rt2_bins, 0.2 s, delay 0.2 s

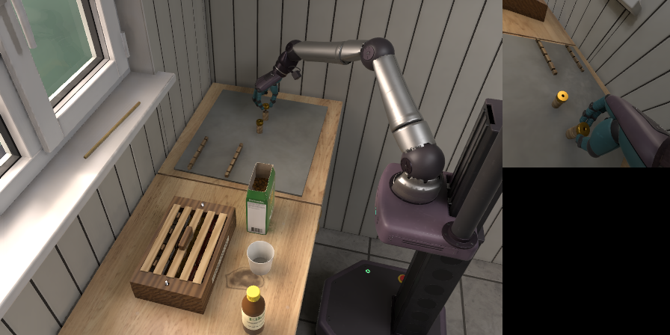R 605 -354 77, 0 0 -100, 87 50 0, 20, tips 16 28 124, 23 62 125, 6 63 125, -9 39 60, -20 39 54. Base. Camera 283 984 1052, 20 -70 -69, -96 -27 -1

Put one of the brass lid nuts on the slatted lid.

0 128 128 132 128 128 128 244 128 130 127 128 127 128 128 127 128 128 128 128 128 129 127 128 128 128
